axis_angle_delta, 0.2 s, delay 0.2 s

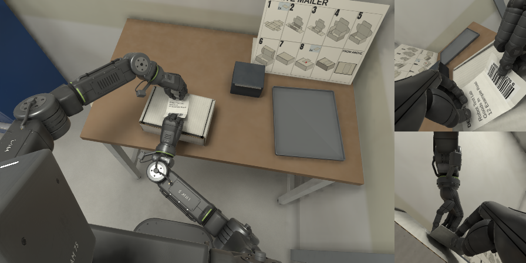R 507 21 907, 86 -7 -50, 50 -4 87, 0, tips 13 34 103, 15 42 105, 6 38 52, -9 36 47, -18 35 43. L 593 27 893, 2 -10 -100, -17 98 -10, 8, tips 13 -29 104, 18 -50 105, 4 -50 105, -10 -51 102, -23 -52 92. Base. Camera 126 -112 1652, 41 6 -91, 16 -99 1

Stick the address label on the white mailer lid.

right position: 0.1 0.0 0.0; rotation: -0.68 0.72 0.14 0.1; thumb: 0.5 1.5 -0.7; index: 0.2 -1.7 -0.8; middle: 0.0 0.0 0.0; ring: 0.0 -0.1 0.0; little: 0.1 -0.1 0.1
left position: 0.0 0.0 -0.5; rotation: 0.06 1.00 0.05 0.1; gripper: 1.0; thumb: 0.0 0.1 0.0; index: 0.0 0.0 0.0; middle: 0.0 -0.1 -0.1; ring: 0.0 0.0 0.0; little: 0.0 0.0 0.0
base: 0.0 0.0 0.0
